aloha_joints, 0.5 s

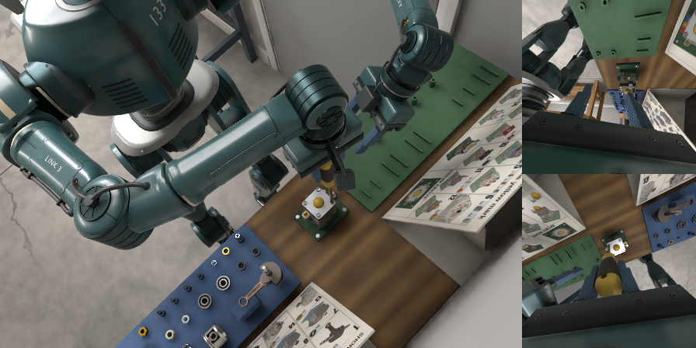R joints 97 -4 -82 69 -86 100 -95, 458 90 238, 0 0 -100, -20 -98 0, 33. L joints 65 58 -62 100 -68 88 108, 416 198 160, -22 -54 -81, 93 -38 0, 60. Torso joints 480. Base. Camera 692 -94 888, -42 14 -89, 66 72 -20
[1.137, 1.004, -1.082, 1.752, -1.179, 1.529, 1.891, 0.54, 1.696, -0.072, -1.435, 1.196, -1.499, 1.737, -1.662, 0.30, 0.480, 0.000, 0.000, 0.000]

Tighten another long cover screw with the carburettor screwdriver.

[1.138, 1.003, -1.083, 1.750, -1.179, 1.530, 1.890, 0.54, 1.709, -0.074, -1.462, 1.182, -1.477, 1.716, -0.568, 0.00, 0.479, 0.000, 0.000, 0.000]
